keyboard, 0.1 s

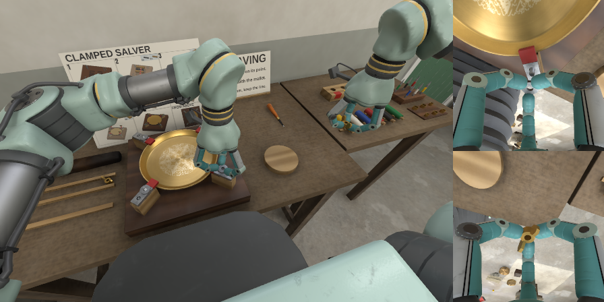R 318 334 377, 0 100 0, 99 0 11, 13, tips 0 -16 132, 13 7 132, -11 6 132. L -16 379 271, 0 99 -11, 21 10 97, 15, tips 0 13 132, 10 -5 131, -20 -12 132. Base. Head -17 49. Camera 1289, 0 75 66, 100 0 0

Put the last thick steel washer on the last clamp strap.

R> x13 L> a2 f2 w3 k1 x15
